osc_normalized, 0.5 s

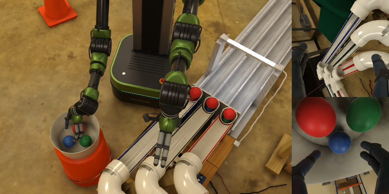R 719 -255 453, 50 -18 -85, 60 78 18, 82, tips 0 -50 146, 12 49 147, -12 49 147. L 896 222 898, 70 0 -72, -72 0 -70, 126, tips 0 75 145, 12 -74 147, -12 -74 147. Camera 1262 224 1831, -52 -9 -85, -22 98 2

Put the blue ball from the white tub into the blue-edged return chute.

[0.110, -0.050, -0.201, 0.000, 0.000, 0.000, -0.31, 0.000, 0.000, 0.000, 0.000, 0.000, 0.000, 0.000, 0.000, 0.000, 0.000, 0.000, 0.000, 0.000, 0.000, 0.000, -1.00, 0.000, 0.000, 0.000, 0.000, 0.000, 0.000, 0.000, 0.000, 0.000]
